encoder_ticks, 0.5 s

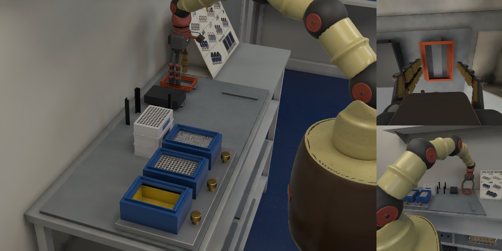R joints 45 54 16 49 0 61 -31, 594 -560 915, 0 0 -100, -25 -97 0, 99. Torso joints 262. Base. Camera 443 1133 1752, 5 -84 -53, -100 -8 3
2560,2665,2229,2601,2051,2741,1701,99,262,0,0,2048

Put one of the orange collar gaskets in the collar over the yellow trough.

2559,2670,2232,2601,2051,2734,1701,99,262,0,0,2048
